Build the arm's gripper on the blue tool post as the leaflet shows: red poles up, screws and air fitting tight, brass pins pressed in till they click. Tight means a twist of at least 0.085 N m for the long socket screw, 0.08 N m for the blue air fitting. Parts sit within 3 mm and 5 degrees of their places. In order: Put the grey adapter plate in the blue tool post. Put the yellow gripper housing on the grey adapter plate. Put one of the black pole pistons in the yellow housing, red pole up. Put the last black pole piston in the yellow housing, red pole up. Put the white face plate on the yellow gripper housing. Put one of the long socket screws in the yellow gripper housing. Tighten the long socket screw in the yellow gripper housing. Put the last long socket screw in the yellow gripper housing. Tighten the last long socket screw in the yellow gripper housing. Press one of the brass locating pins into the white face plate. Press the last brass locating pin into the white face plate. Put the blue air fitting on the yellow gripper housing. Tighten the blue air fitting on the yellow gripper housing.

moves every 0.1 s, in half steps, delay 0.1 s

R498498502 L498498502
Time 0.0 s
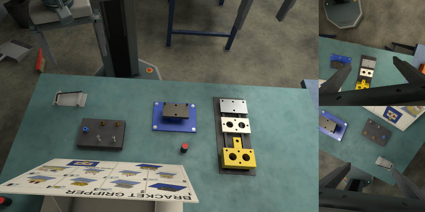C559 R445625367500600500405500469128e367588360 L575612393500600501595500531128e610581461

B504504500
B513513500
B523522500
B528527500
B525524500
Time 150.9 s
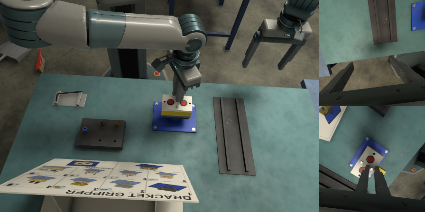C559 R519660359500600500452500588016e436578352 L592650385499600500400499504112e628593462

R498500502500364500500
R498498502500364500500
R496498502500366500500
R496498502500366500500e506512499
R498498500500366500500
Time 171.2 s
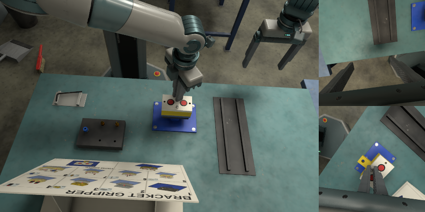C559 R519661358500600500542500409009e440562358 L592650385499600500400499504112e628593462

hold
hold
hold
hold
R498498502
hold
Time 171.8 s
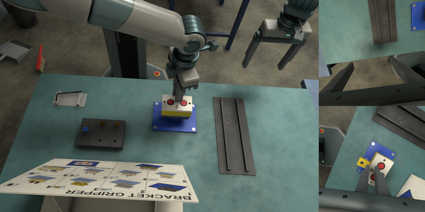C559 R519661358500600500529500404016e440561358 L592650385499600500400499504112e628593462

hold
R498498502500454500500
R498498502500408500500
R498498500500374500500
R496498500500364500500
R496498500500360500500
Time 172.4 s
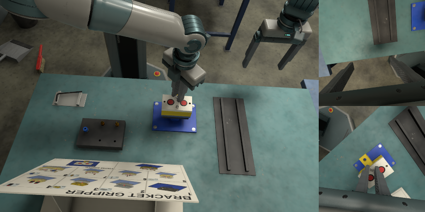C559 R520661358500600500572500431016e439564357 L592650385499600500400499504112e628593462

R498498502500358500500
R498498502500358500500
R498498502500358500500e495526492
R498498500500358498500
R496498500500358500500
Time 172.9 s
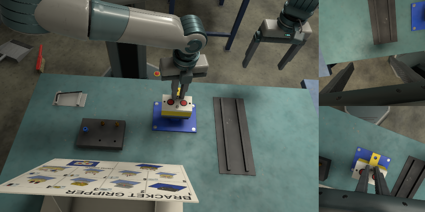C559 R520661359499600500596501527016e437571354 L592650385499600500400499504112e628593462

R496498502500358500500
R496500502500360500500
R498500502500360500500
R498500500500358500500
R498498500500358500500e500522496
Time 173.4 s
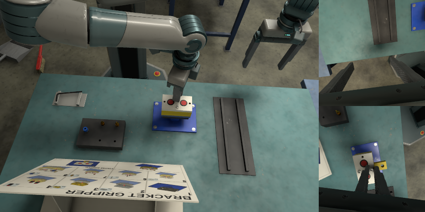C559 R520661359500600500527501596016e436576352 L592650385499600500400499504112e628593462

R498498500500358500500
R496498502500358500500
R496498502500358500500
R496498502500358500500
R498498502500360500500e502516498
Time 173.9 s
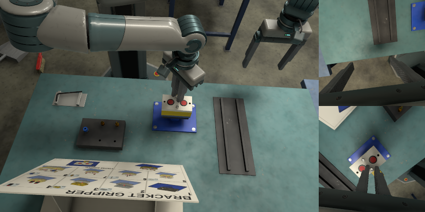C559 R519661359500600500430500572016e435581351 L592650385499600500400499504112e628593462

R498498502500360500500
R498498500500358500500
R498498500500358500500
R498498500500358500500
R498500502500358502500
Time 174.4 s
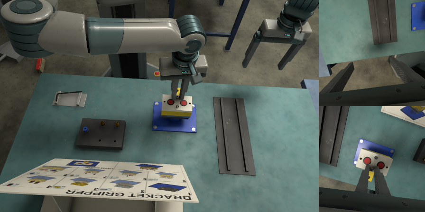C559 R519661359500600500403500477016e435584351 L592650385499600500400499504112e628593462

R498500502500358500500e504512500
R498498502500358500500
R498498502500366500500
R496498502500406500500
R498498502498450500500
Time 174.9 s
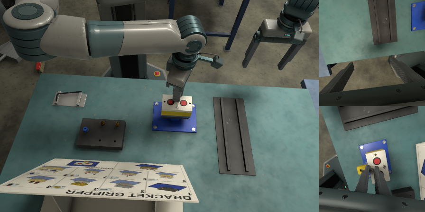C559 R519661358500600501468500405016e435587351 L592650385499600500400499504112e628593462

hold
R498498502500494500484
R496498502500498500500
hold
hold
R496498504500508500500
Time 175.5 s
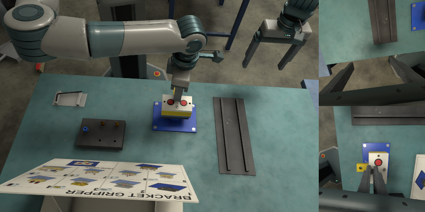C559 R519661358500600500482500402009e435587350 L592650385499600500400499504112e628593462

R498498502500546500500
R498498502500590500500
R498498502500622500500
R498498504500634500500e502490502
R498498504500638500500
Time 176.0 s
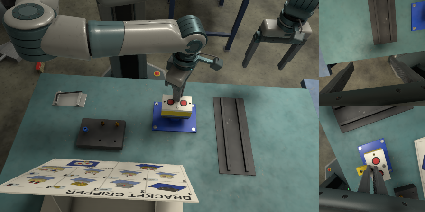C559 R519661358500600500444500417009e435586351 L592650385499600500400499504112e628593462

R498498504500640498500
R498498504500640498500
R498498504500640498500e500486502
R498498504500638498500
R498498504500638500500
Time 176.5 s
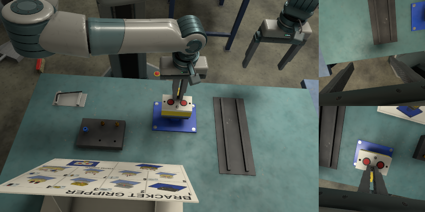C559 R519661359500600500400500504009e435584351 L592650385499600500400499504112e628593462

R498498504500638500500
R498498504502640498500
R500498504500640498500e504484504
R500498504500640498500
R500498504500640498500
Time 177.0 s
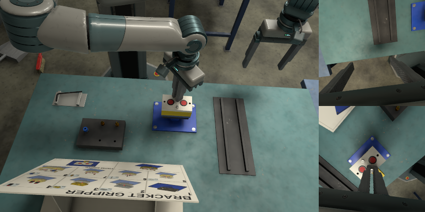C559 R519661359500600500451500587009e436580352 L592650385499600500400499504112e628593462

R500498504500640498500
R500498504500640498500
R498498502500640500500e505480506
R498498502500638500500
R498498502500640500500
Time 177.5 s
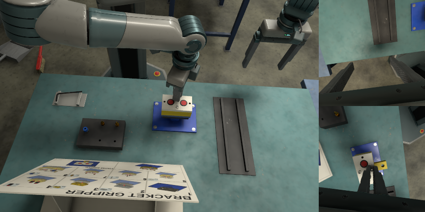C559 R520661359500600500549500587009e436576352 L592650385499600500400499504112e628593462

R498498502500640500500
R498498502498640500500
R498498502498640500500e509474509
R498498502500640500500
R498498502500640500500
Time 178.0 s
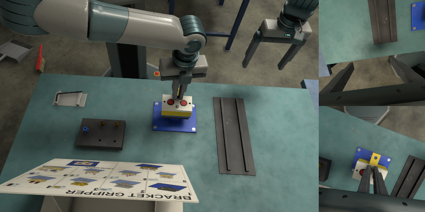C559 R520661359500600500600500505009e437571354 L592650385499600500400499504112e628593462

R498498500500640500500
R498498500500640500500e516466515
R496498500500634500500
R496498500500604500500
R496498502500568500515
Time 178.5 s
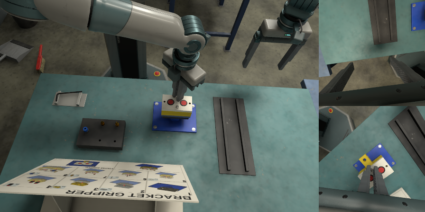C559 R520661358500600500557500418009e439564357 L592650385499600500400499504112e628593462

R496498502500534500507
hold
R498498500500504500500
hold
hold
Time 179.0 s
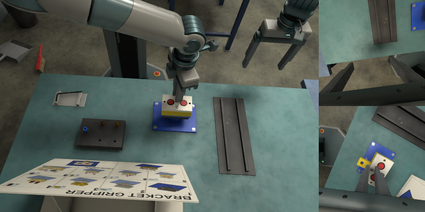C559 R519661358500600500530500404016e440561358 L592650385499600500400499504112e628593462

hold
hold
R496498502500454500500
R496498502500408500500
R496498502500372500500
R498496500500368500500
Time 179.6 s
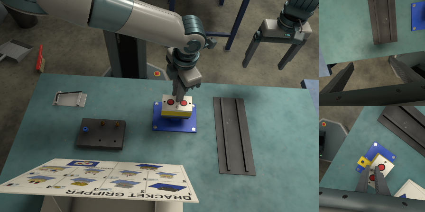C559 R519661358500600500549500413016e440563357 L592650385499600500400499504112e628593462

R498488502500404500500
R498476500500446500500
R498476498500466500500
R497478492500466498500
R495486488500460500500
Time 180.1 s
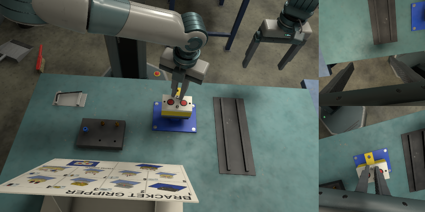C559 R520658358499600500592501460016e438566355 L592650385499600500400499504112e628593462

R496492484500458500500
R496496484500456500500
R496498482500456500500
R496498480500456498500
R496500480500456498500
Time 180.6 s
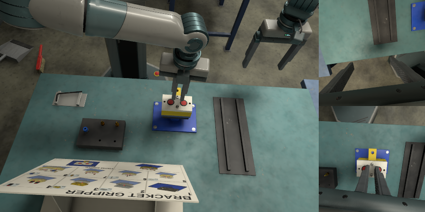C559 R520657355499600500599501490016e437568354 L592650385499600500400499504112e628593462

R496502480500456500500
R496502482498456500500
R496504482498456500500
R496506484500458498500
R497512488500464500500
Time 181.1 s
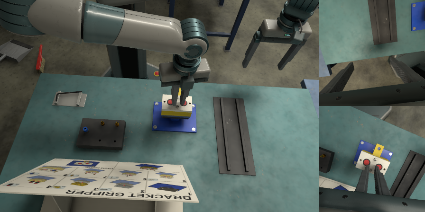C559 R520657351500600500598501522016e436572353 L592650385499600500400499504112e628593462

R495516494500474500500
R498516498
R498512500
hold
hold
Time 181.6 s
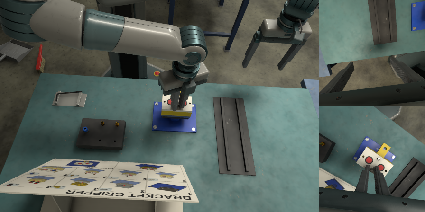C559 R519660349500600500592500539016e436575353 L592650385499600500400499504112e628593462

hold
hold
R496498502500500500484
hold
R498498502
hold
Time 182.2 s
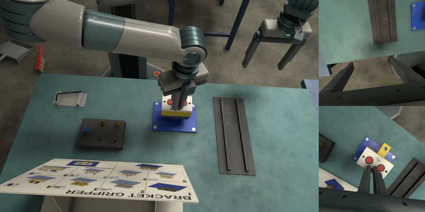C559 R519661349499600500592501539009e436575353 L592650385499600500400499504112e628593462

R498498502500522500500
R498500502500564498500
R498500502500602498500e509482505
R498500502500622500500
R498498502500628500500
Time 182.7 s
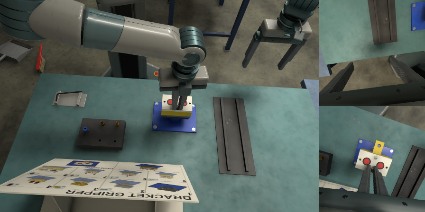C559 R519661349500600500600500502009e436574353 L592650385499600500400499504112e628593462

R498498500500632500500
R498498500500632500500
R498498500500632500500
R498498502500614500500
R498498502500582500500
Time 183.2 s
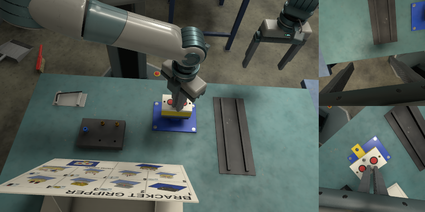C559 R519661349500600500560500420009e437568355 L592650385499600500400499504112e628593462

R496498502500548500514
R496498502500522500507
hold
hold
hold
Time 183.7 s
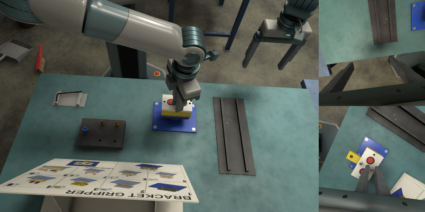C559 R519661349500600500535500406016e438566356 L592650385499600500400499504112e628593462

hold
R496484500
R494468501500494500500
R484462500500482500500
R468466497500468500509
R449480495500460500500
R439492492500456500500
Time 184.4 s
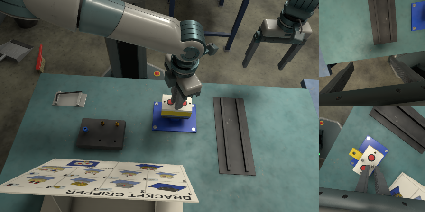C559 R517656349500600500543500410025e435563356 L592650385499600500400499504112e628593462

R429502491500454500500
R425506491500454500500
R421512492500454500500
R419514492500454500500e429514491
R417518492500454500500e429514493
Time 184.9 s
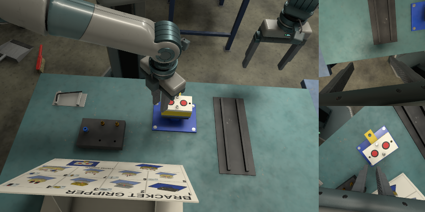C559 R503656346500600500570500428025e421564353 L592650385499600500400499504112e628593462

R417520490500452500500
R417524490500452500500
R418528488500454502500
R418530488500454502500
R421530490500454502500
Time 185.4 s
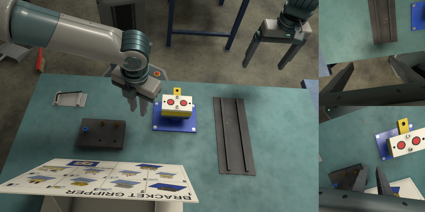C559 R486661344500600500590500457025e405568352 L592650385499600500400499504112e628593462

R425532491500454500500
R433532493500456500500
R445530495500460500500
R459526496500468500500
R476522498500476500500
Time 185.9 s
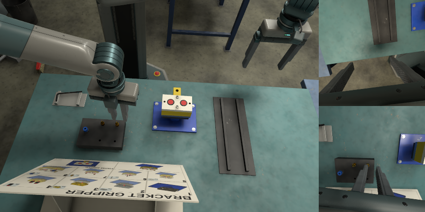C559 R472668341500600500599500488025e391573352 L592650385499600500400499504112e628593462

R486516499500484500500
R494508501500490500500
R496502502
hold
hold
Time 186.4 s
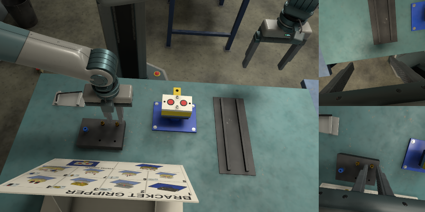C559 R469671341500600500600500500025e388576352 L592650385499600500400499504112e628593462

R498506500
R498514500
R498526500e510514495
R498532502e512514495
R498530502
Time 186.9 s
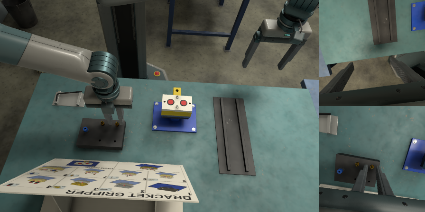C559 R469674341500600500600500500025e389577351 L592650385499600500400499504112e628593462

R498524502
R498518502
R498512502
hold
hold
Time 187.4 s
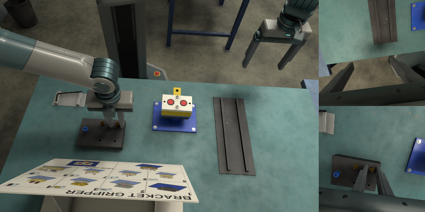C559 R469679341500600500600500500025e390579351 L592650385499600500400499504112e628593462

hold
R498500502500500500475
hold
hold
hold
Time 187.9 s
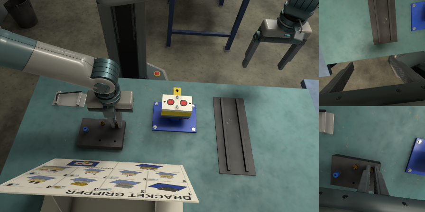C559 R469679341500600500600500500011e390580351 L592650385499600500400499504112e628593462

R498494500
R498484500
R498470500
R498456502
R496448502
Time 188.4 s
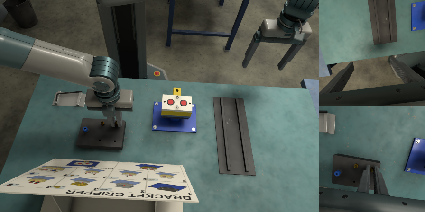C559 R469676341500600500600500500011e390579351 L592650385499600500400499504112e628593462

R496446502
R498458502
R498474502
hold
hold
